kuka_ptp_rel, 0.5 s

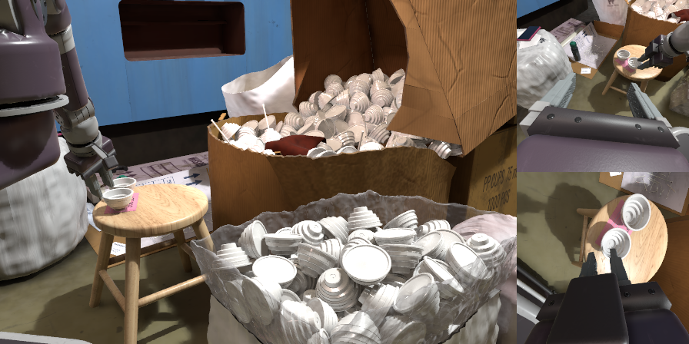R joints -24 33 81 34 -39 7 -7, 514 -7 60, 43 11 -89, 85 -38 37, 27. L joints 40 34 40 135 -50 -79 144, 363 226 217, 84 -28 -47, -39 -90 -17, 94. Torso joints 371. Camera -318 -525 392, 93 16 -32, 16 -99 -2

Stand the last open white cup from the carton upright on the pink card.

R: PTP_REL {A1 -1.34, A2 -30.35, A3 10.56, A4 18.81, A5 0.63, A6 1.43, A7 0.40}
R: GRIP(60.0)
L: PTP_REL {A1 -0.12, A2 0.02, A3 -0.06, A4 -0.05, A5 0.09, A6 0.06, A7 0.12}
